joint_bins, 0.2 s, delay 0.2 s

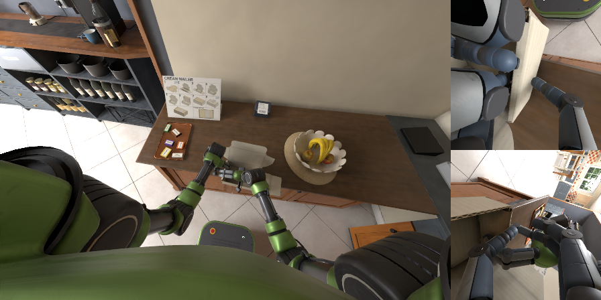R joints -27 -8 99 12 -65 -72, 422 85 100, 13 87 -47, -31 49 82, 23, tips 0 -22 147, 12 18 146, -12 18 146. L joints -14 4 86 -12 -93 -74, 475 81 34, 1 -47 -88, -3 88 -47, 15, tips 0 17 143, 12 -14 146, -12 -16 146. Torso joints 764. Base. Camera 98 12 924, 50 9 -86, 18 -98 0

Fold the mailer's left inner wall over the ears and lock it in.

128 128 123 129 132 127 57 128 129 128 128 128 128 128 128 128 128 128 128 128 128 128 22 128 127 128 128 128 128 128 129 128 128 128 128 128
